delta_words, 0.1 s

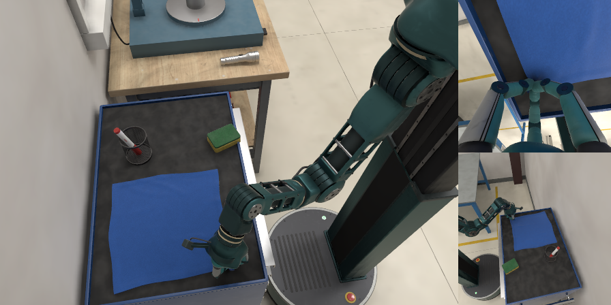R -5 911 281, -1 100 0, 55 1 84, 0, tips 0 -9 150, 2 1 146, -8 4 149. Camera 927, 0 82 57, 100 0 0

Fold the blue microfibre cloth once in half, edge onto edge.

R left 9 up 12 away 13 tipleft 1 open 22t500522485i480488481m528484476
